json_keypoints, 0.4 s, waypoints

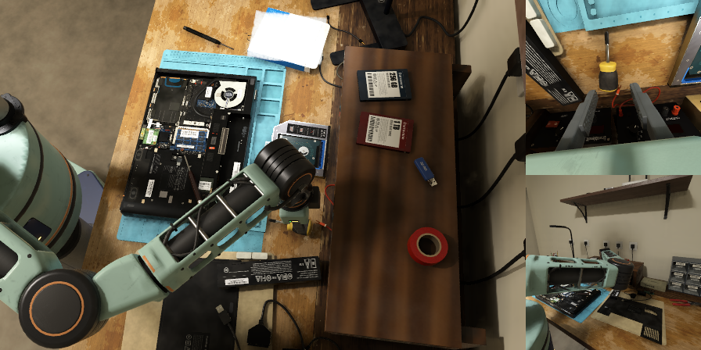R 472 498 56, 12 11 -99, -75 66 -1, 47. Camera 674 284 962, -33 21 -92, 61 79 -4
{"arm": {"points": [458.4, 484.5, 174.3, 497.6, 475.4, 56.4, 447.3, 520.1, 55.4]}}

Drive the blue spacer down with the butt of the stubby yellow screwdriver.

{"arm": {"points": [464.8, 482.7, 173.5, 499.5, 469.2, 54.6, 454.4, 519.0, 54.7]}}
